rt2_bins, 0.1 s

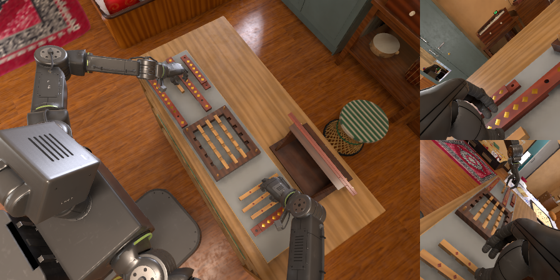R 459 -267 151, 0 1 -100, 18 98 1, 22, tips 13 22 105, 19 56 106, 5 56 105, -8 34 56, -18 33 50. L 553 309 82, 13 -2 -99, -98 11 -14, 22, tips 12 -22 104, 20 -57 105, 5 -56 105, -8 -34 56, -18 -33 50. Base. Camera 215 -252 1041, 24 27 -93, 74 -68 -1

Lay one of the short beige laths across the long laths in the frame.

0 128 128 128 128 128 128 186 128 128 128 128 128 128 128 128 128 128 128 128 128 128 128 128 133 121 123 124 129 184 128 128 128 128 128 128 128 128 128 128 128 128 128 128 128 128 128 128
